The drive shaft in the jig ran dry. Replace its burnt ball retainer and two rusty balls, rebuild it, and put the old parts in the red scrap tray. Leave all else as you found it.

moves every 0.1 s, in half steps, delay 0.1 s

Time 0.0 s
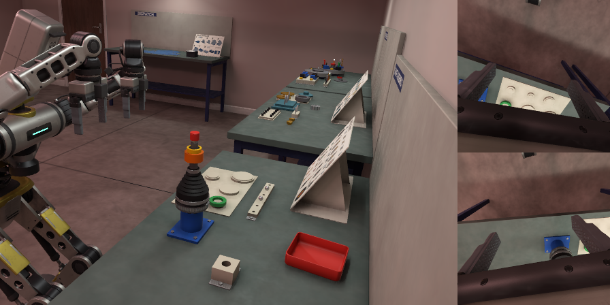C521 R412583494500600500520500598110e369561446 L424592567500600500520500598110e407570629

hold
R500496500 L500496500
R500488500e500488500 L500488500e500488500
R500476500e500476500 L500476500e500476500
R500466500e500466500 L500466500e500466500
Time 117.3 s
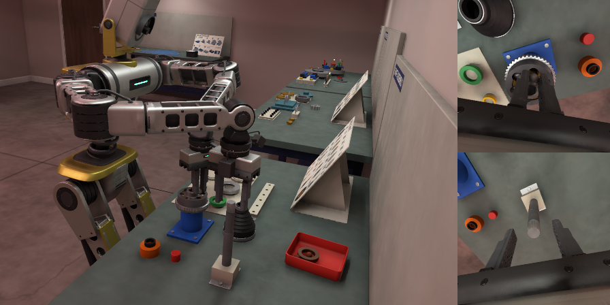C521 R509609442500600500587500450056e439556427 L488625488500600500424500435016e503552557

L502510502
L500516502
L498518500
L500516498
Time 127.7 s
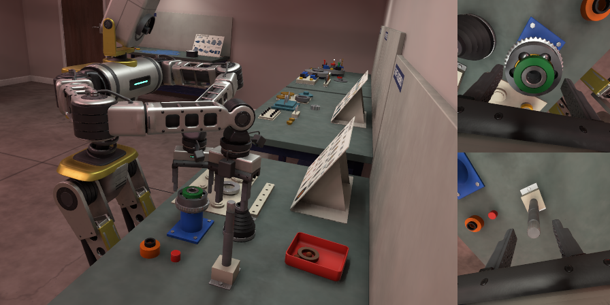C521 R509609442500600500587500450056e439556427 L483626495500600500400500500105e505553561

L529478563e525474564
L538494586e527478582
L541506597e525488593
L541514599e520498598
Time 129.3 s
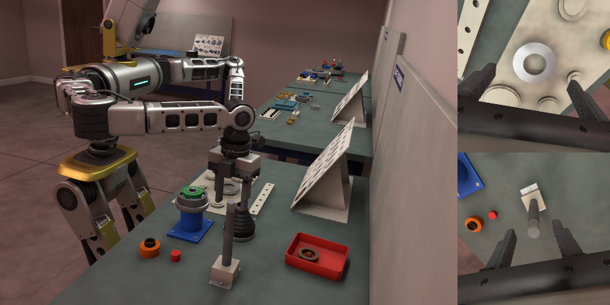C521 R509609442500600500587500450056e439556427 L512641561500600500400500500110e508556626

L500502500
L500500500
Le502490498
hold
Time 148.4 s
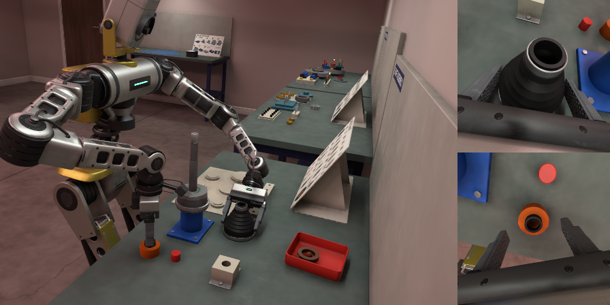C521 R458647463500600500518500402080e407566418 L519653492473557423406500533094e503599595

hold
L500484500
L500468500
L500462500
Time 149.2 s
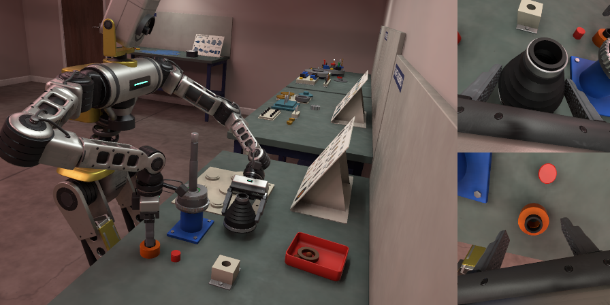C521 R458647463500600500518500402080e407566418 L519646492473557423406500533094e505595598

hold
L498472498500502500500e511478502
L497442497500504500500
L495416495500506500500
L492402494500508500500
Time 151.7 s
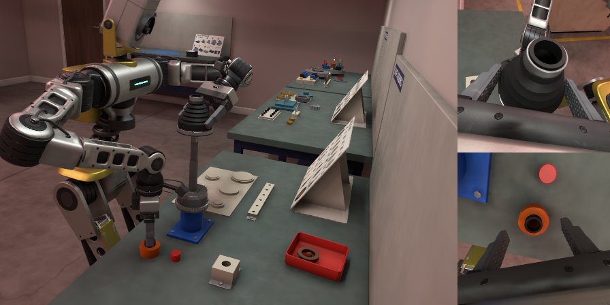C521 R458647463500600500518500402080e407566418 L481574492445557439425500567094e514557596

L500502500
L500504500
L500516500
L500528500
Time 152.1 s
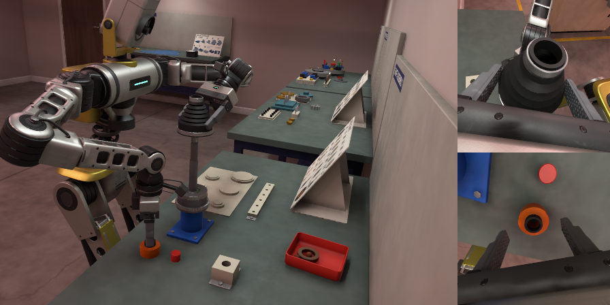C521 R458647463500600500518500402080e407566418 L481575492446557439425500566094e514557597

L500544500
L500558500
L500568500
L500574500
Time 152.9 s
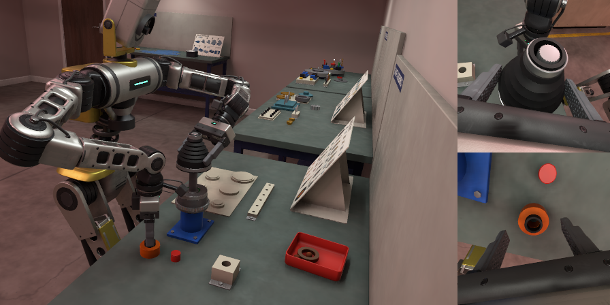C521 R458647463500600500518500402080e407566418 L481603492445557439425500567094e513571598

L500578502
L500574502e491532498
L500564500
L498552500
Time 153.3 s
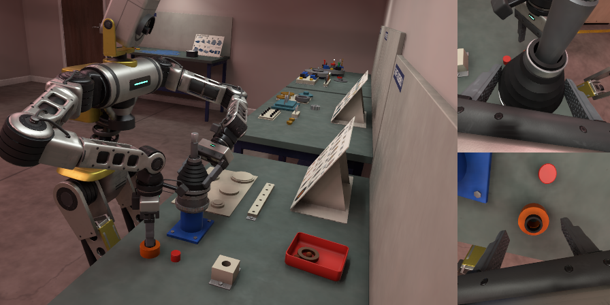C521 R458647463500600500518500402080e407566418 L481619492445557439425500567094e511580598

L500540500
L500530500
L500516500
hold
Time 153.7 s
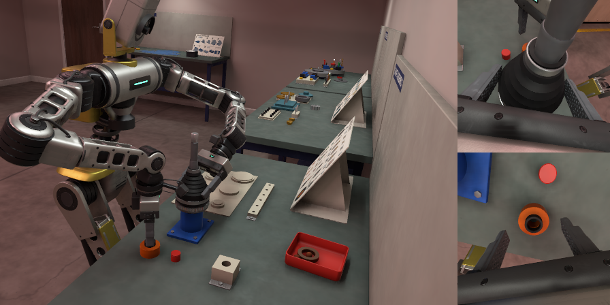C521 R458646463500600500518500402080e407566418 L481626493445557438425500567094e510585598

hold
L502506498
L502502498502500498516
hold
hold
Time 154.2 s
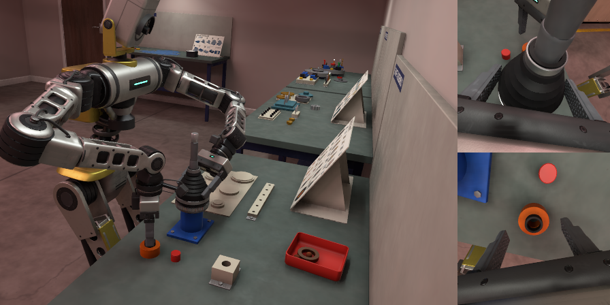C521 R457647463500600500518500402080e407566418 L481626493445557439425500567109e510585598

hold
L500500502
L500510502
L500518502
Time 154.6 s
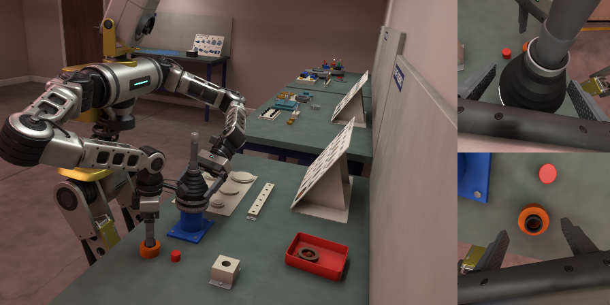C521 R458647463500600500518500402080e407566418 L481627492446558439425501567110e510585597

L500514500
hold
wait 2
L500500502
L501500504
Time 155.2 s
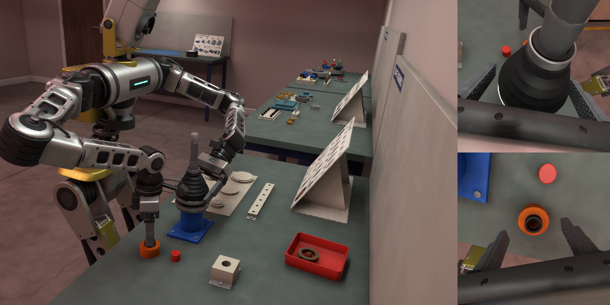C521 R458647463500600500518500402080e407566418 L481629492446558439425500567110e509586597

hold
hold
L500502500500500502460
L500502500500500502460
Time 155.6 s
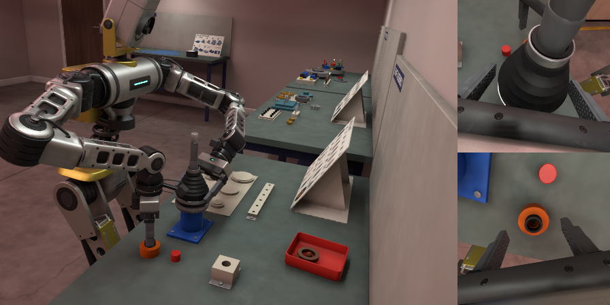C521 R458647463500600500518500402080e407566418 L482629493446558439425500567110e509586598

L500500500500500500460
L500500500500500500490
L500500500500500500490
L500502500500500500490
L500506500
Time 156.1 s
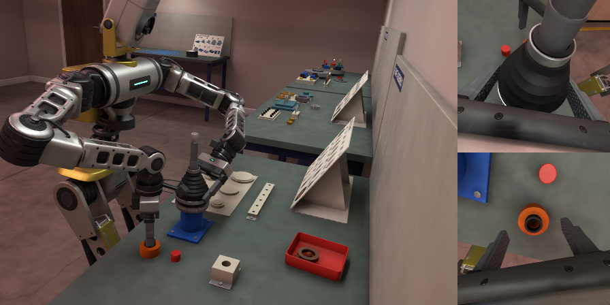C521 R458647463500600500518500402080e407566418 L481629493445557439425500567098e509586598

L500510500
L500512500
hold
hold
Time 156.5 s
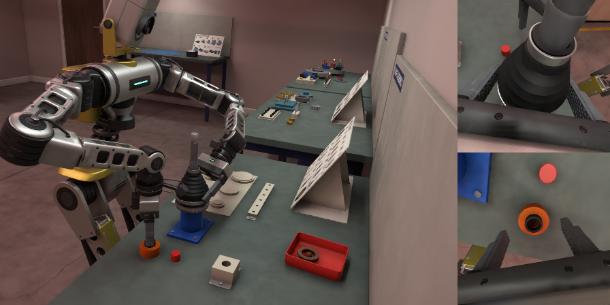C521 R457646463500600500518500402080e407566418 L481630493445557439425500567098e509587598

hold
L500506500
L500502500502500498514
hold
L500498498500500500500
L500498500
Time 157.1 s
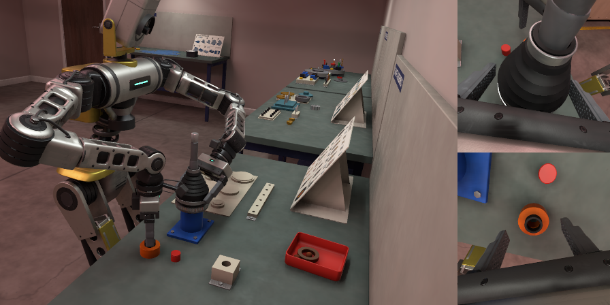C521 R458647463500600500518500402080e407566418 L481630493446558439425500567110e509586598

L503496503
L514486515
L525474527500500500460
L528464535500500500460
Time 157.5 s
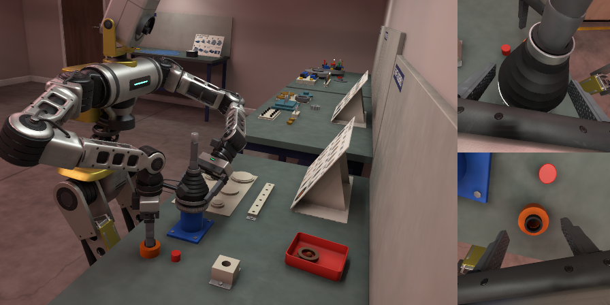C521 R458647463500600500518500402080e407566418 L483628494446557439425500567110e509586599

L530452534500500500468
L524430525
L516418515
L508418508
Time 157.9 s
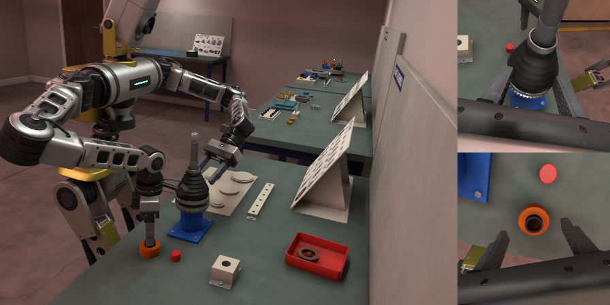C521 R458647463500600500518500402080e407566418 L489618501446558439425500566062e511580606

L501430504
L492452494e507470496
L489474486
L483496481
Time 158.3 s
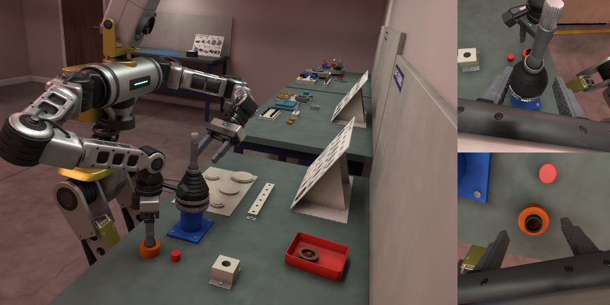C521 R458647463500600500518500402080e407566418 L489603502446558439425500566062e513573607

L483510481
L491510488
L497504497
hold
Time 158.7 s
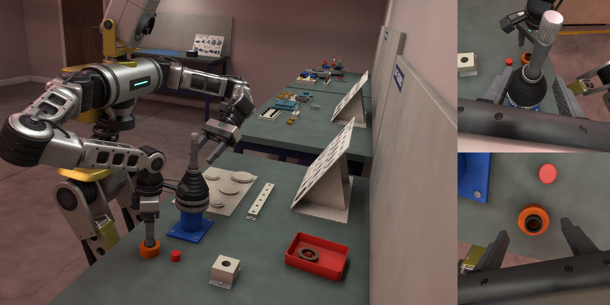C521 R458647463500600500518500402080e407566418 L486603498445558439425500567062e513572604

hold
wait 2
L511524512500500500540
L522546524500500500540
L522558524500500500527
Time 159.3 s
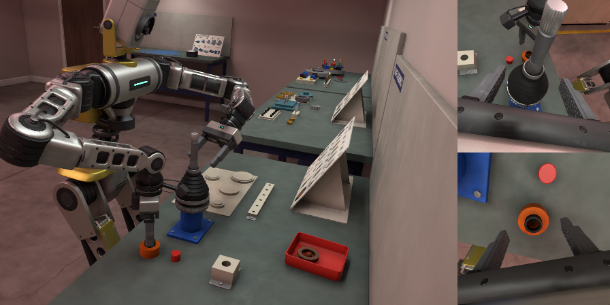C521 R458647463500600500518500402080e407566418 L488607500445558439425500567098e513573605

L514556515
L498546498
L488530484
L489516486
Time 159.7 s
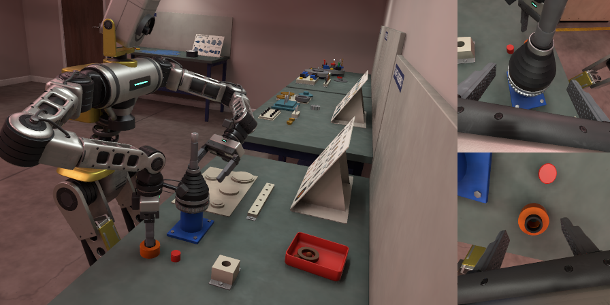C521 R458647463500600500518500402080e407566418 L489617502445557439426500567110e511580607

hold
hold
hold
L487510487
L476520475
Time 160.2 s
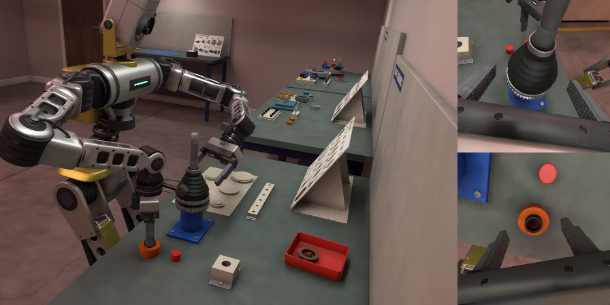C521 R458647463500600500518500402080e407566418 L488619500446558439425500567110e511581606

L475524473
L481520478
L481520482
L483518481
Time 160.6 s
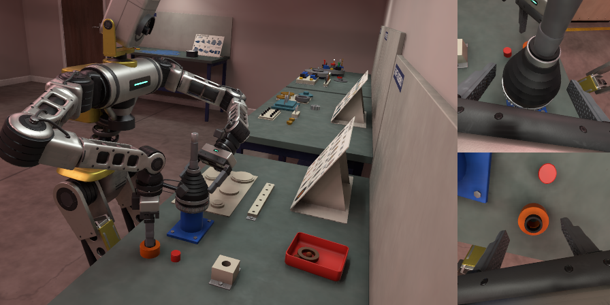C521 R458647463500600500518500402080e407566418 L483623495445558439426500567110e510583600

L491510488
hold
hold
L500500502500500500460
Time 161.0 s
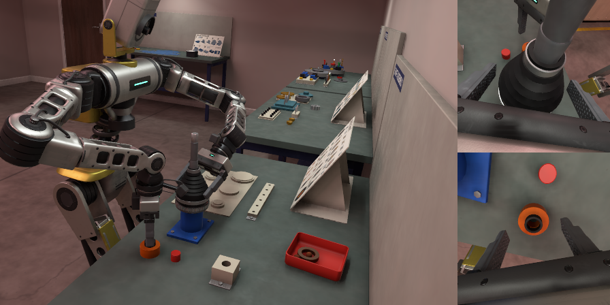C521 R458647463500600500518500402080e407566418 L481626493446558439426500567110e510585598

L500500500500500500460
L500500500500500500460
L498500500500500500490
L498500500500500500490
L500504500500500500490
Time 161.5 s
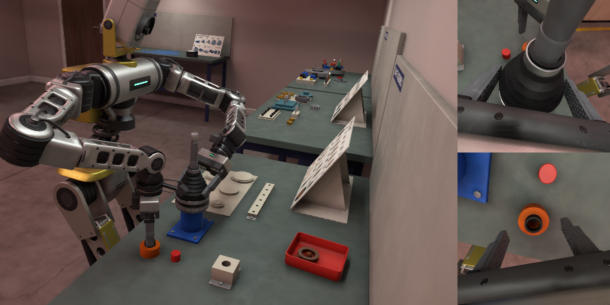C521 R458647463500600500518500402080e407566418 L481626493446558439425500567094e510585598

L500506500
L498510500
L498514500
hold
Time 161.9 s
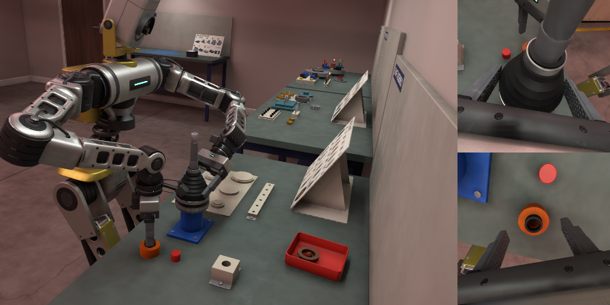C521 R458647463500600500518500402080e407566418 L481626493446557439425500567094e510585598

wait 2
L498508498
L498506498500500500516
L498504498
hold
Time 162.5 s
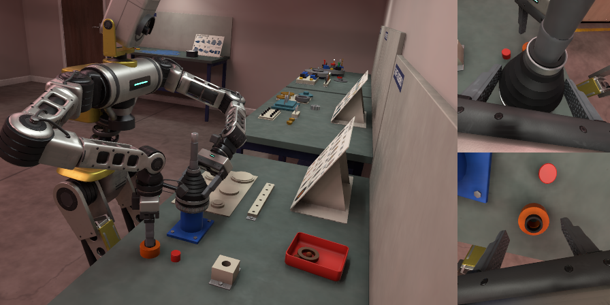C521 R458647463500600500518500402080e407566418 L481626493445557439425500567096e510585598

hold
L500500500
L500510500
L500518500
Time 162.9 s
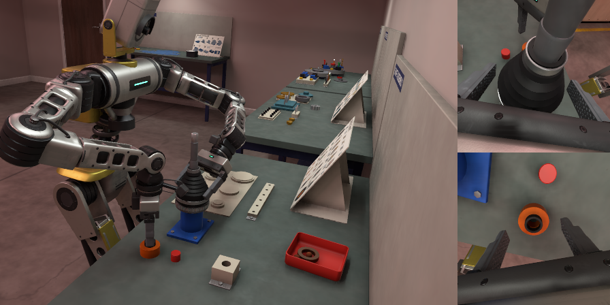C521 R458647463500600500518500402080e407566418 L481627493445557439425500567110e510585598

L500514500
hold
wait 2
L502502502
L504502501
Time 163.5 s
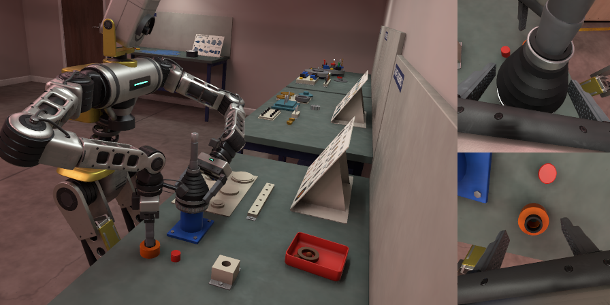C521 R458647463500600500518500402080e407566418 L481629493445557439425500567110e509587598

hold
hold
L500500500500500500460
L500500500500500500460
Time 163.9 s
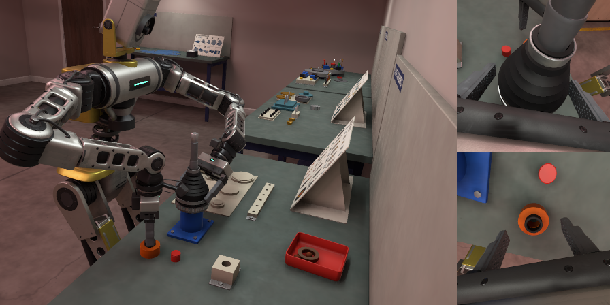C521 R458647463500600500518500402080e407566418 L482629493445557439425500567110e509587598

L500500500500500500490
L500500500500500500490
L500500500500500500490
L500504500
L500508500
L500510500
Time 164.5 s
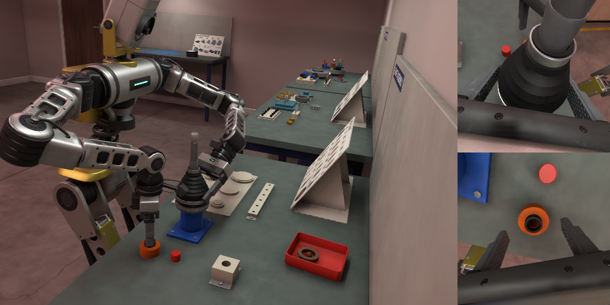C521 R458647463500600500518500402080e407566418 L482629493445557439425500567099e509587598

L500512500
hold
hold
hold
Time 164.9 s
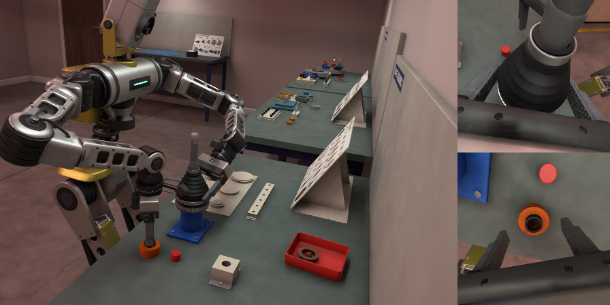C521 R457647463500600500518500402080e407566418 L481630493445556438425500567099e509588598

L500508500
L500504500502500498514
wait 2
L502498500
hold
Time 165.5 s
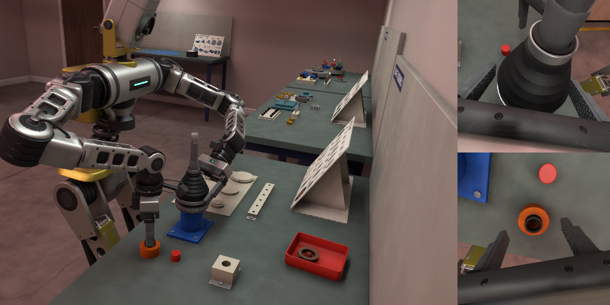C521 R458647463500600500518500402080e407566418 L481630493445557439425500567110e509587598

L502498502
hold
hold
L500500502
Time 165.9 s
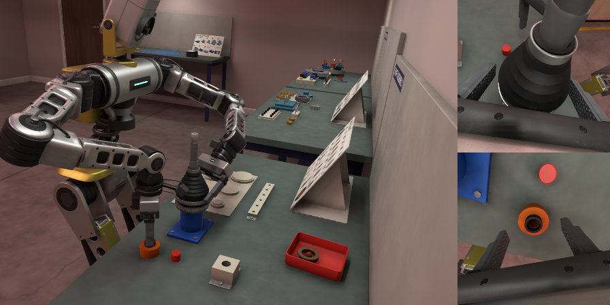C521 R458647463500600500518500402080e407566418 L482630493446557439425500567110e509587598

hold
L500500500
L500498502
L511488514
L523474528e506480525
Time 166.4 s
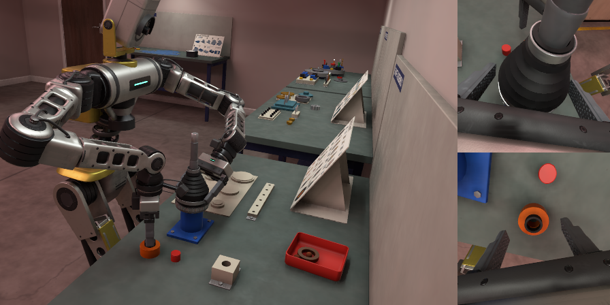C521 R458647463500600500518500402080e407566418 L482630493446557439425500567110e509587598

L528462533e507472531
L528454533
L522434526
L514418517500500500460
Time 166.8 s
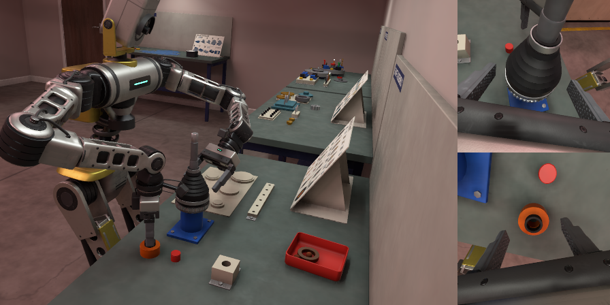C521 R458647463500600500518500402080e407566418 L488622500446557439425501566110e510582605

L506418509500500500460
L500430502500500502464
L494452493
L489474486
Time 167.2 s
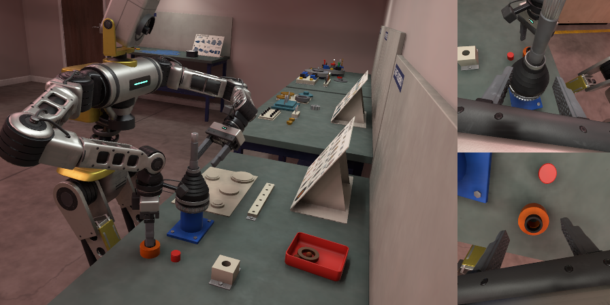C521 R458647463500600500518500402080e407566418 L489605502446557438425500566062e512574608

L483496481
L483510481
L491512488
hold
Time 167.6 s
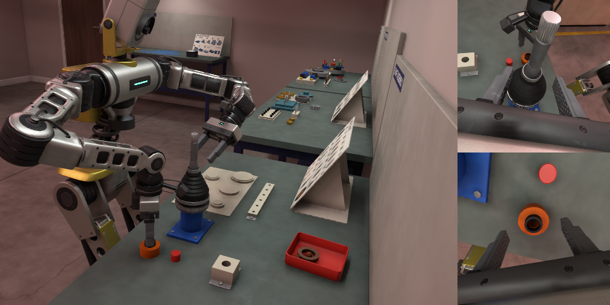C521 R458647463500600500518500402080e407566418 L486603499445557439425500566062e513573605

L500500500
hold
L498502498
L489510488
L481520478
